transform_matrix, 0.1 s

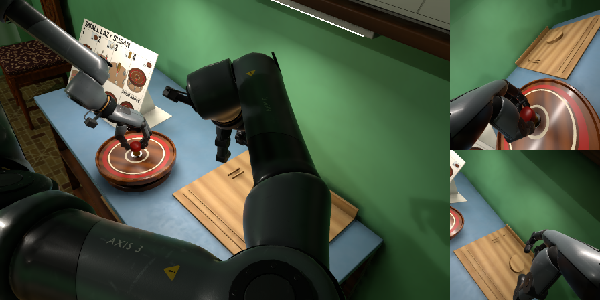R 479 -116 315, 0 0 -100, 94 34 0, 27, tips 17 17 108, 27 76 109, 6 44 75, -13 40 67. L 412 260 98, 0 0 -100, -96 28 0, 25, tips 17 -26 123, 25 -68 124, 6 -66 124, -13 -42 57. Base. Camera 126 -526 776, 47 59 -65, 80 -60 4
right matrix: -0.339 0.941 -0.004 0.479 0.941 0.339 0.003 -0.116 0.004 -0.003 -1.000 0.315; gripper: 0.027; thumb: 0.017 0.017 0.108; index: 0.027 0.076 0.109; middle: 0.006 0.044 0.075; ring: -0.013 0.040 0.067
left matrix: -0.279 -0.960 0.002 0.412 -0.960 0.279 0.004 0.260 -0.004 -0.001 -1.000 0.098; gripper: 0.025; thumb: 0.017 -0.026 0.123; index: 0.025 -0.068 0.124; middle: 0.006 -0.066 0.124; ring: -0.013 -0.042 0.057
base: 0.000 0.000 0.000

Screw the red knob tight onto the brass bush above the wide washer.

right matrix: -0.339 0.941 -0.003 0.479 0.941 0.339 0.003 -0.116 0.004 -0.002 -1.000 0.315; thumb: 0.017 0.016 0.108; index: 0.027 0.077 0.109; middle: 0.006 0.044 0.074; ring: -0.013 0.040 0.066
left matrix: -0.271 -0.963 -0.003 0.412 -0.963 0.271 0.000 0.260 0.000 0.003 -1.000 0.097; gripper: 0.011; thumb: 0.017 -0.028 0.123; index: 0.025 -0.067 0.124; middle: 0.006 -0.065 0.124
